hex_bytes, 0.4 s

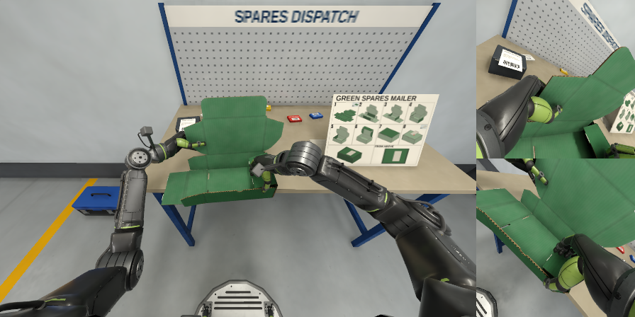R 71 446 335, -11 99 -4, -38 0 92, 62, tips 15 8 124, 21 85 126, 4 86 125, -13 86 121, -27 88 109. L -138 392 478, 94 29 16, 16 2 -99, 0, tips 16 -39 123, 21 -51 126, 4 -50 124, -13 -50 121, -29 -49 109. Base. Head 0 45. Camera 532, 0 71 70, 100 0 0

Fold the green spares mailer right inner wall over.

7A67E0797AD27885C059680080080080080080080080080080480780C800800800800800800800800800FF0800800800800800800800800800800800800800800800800800800800800
